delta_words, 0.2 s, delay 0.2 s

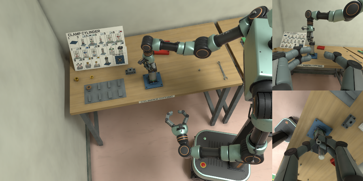R -24 1274 1004, 1 100 1, -68 0 74, 9, tips 0 -16 145, 12 9 146, -12 12 147. L 112 1237 651, -17 -11 98, 99 0 17, 29, tips 0 24 129, 12 -23 131, -12 -23 131. Base. Camera 2317, -7 84 54, 100 9 0

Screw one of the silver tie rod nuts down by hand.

R up 1 away 1 ccw 6 open 1t500501500i500502500m500501500 L right 0 close 1t500500500i500501500m500500500 B500500500
